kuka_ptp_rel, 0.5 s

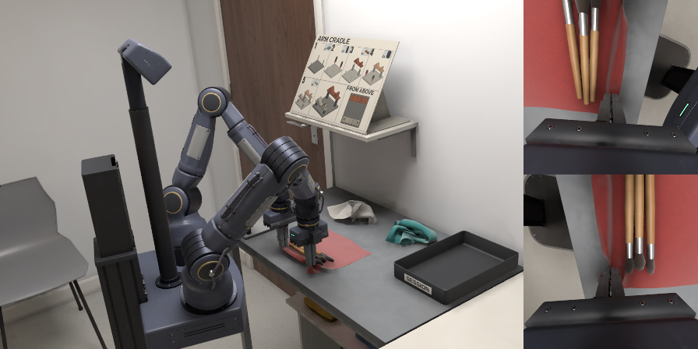R joints -1 40 27 112 -46 53 -45, 392 -74 30, -3 -1 -100, 97 26 -3, 2. L joints -33 33 -11 120 -19 38 -35, 355 75 31, -3 -1 -100, -96 -26 3, 2. Torso joints 430. Base. Camera -104 -1548 913, 23 91 -35, 95 -28 -11

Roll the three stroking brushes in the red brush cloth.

R: PTP_REL {A1 -0.20, A2 3.05, A3 1.43, A4 -9.19, A5 5.40, A6 10.31, A7 -5.81}
R: GRIP(0.0)
L: PTP_REL {A1 5.83, A2 0.14, A3 3.19, A4 -6.91, A5 4.94, A6 9.82, A7 -7.43}
L: GRIP(0.0)
